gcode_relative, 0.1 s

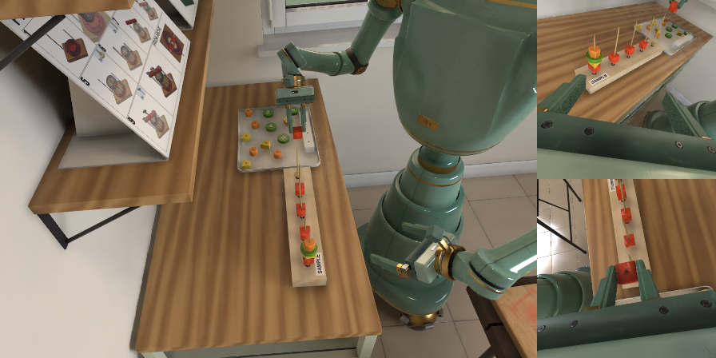R 366 -283 974, 38 52 -77, 80 -60 -1, 27. L 487 162 972, 5 -89 -45, -100 -5 0, 110. Camera 986 400 1719, -41 -56 -72, -77 64 -6

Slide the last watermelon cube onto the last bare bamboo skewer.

T1 G91 G1 X3.6 Y2.7 Z1.0 A0.1 B0.1 C-0.2 S24.2
